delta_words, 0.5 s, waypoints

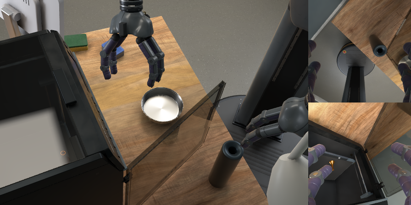R 1 833 673, 5 86 -51, 89 -27 -36, 117, tips 22 -71 176, 22 66 176, -22 66 176, -22 -66 176. L 353 748 408, 0 100 0, -92 0 39, 151, tips 22 88 176, 22 -88 176, -22 -88 176, -22 88 176. Camera 1907, 6 82 57, 100 -7 0

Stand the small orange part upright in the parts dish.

R left 43 down 65 near 48 tipnear 19 cw 3 tipleft 8 close 35t500516500i500479500m500479500r500521500 L right 0 tipaway 0
